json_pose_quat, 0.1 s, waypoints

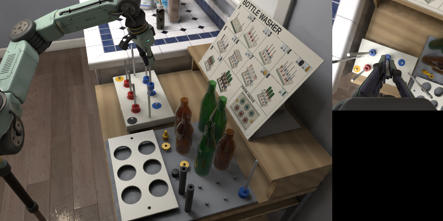R 706 274 997, 25 9 -96, 35 -94 0, 6. Base. Camera 527 -566 1582, 20 68 -70, 96 -27 1
{"arm": {"position": [0.706, 0.274, 0.997], "rotation": [0.024, -0.975, -0.175, -0.132], "gripper": 0.006}, "base": [0.000, 0.000, 0.000]}

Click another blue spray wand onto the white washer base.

{"arm": {"position": [0.705, 0.274, 0.989], "rotation": [0.024, -0.975, -0.176, -0.132], "gripper": 0.000}}
